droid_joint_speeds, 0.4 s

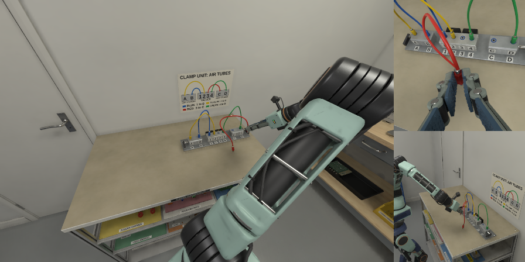R joints 101 36 22 89 35 61 -104, 262 -523 1095, 68 6 -73, 5 -100 -3, 12. Torso joints 406. Base. Head -40 39. Camera -14 80 1554, 60 -50 -63, -64 -77 0

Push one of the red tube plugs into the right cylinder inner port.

[0.02, 0.65, 0.17, -0.64, 0.19, 0.23, -0.30, 1.00, 0.000, 0.000, 0.000, 0.000, 0.00, 0.00]
